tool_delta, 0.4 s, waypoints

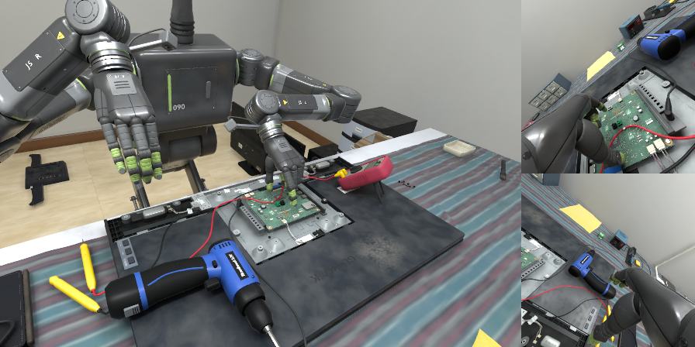R -179 254 438, 0 100 0, 55 0 -84, 96, tips 15 -12 123, 21 106 124, 4 106 125, -13 107 122, -28 104 102. L 86 422 595, 10 98 -14, -55 17 82, 58, tips 14 2 124, 15 -97 126, 6 -44 75, -10 -40 66, -22 -39 60. Camera 477, 4 53 85, 100 -8 0

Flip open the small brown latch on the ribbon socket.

R501500500500500500500 L495501487500500501506t498505500i500496500m500500500r500500500l500500500
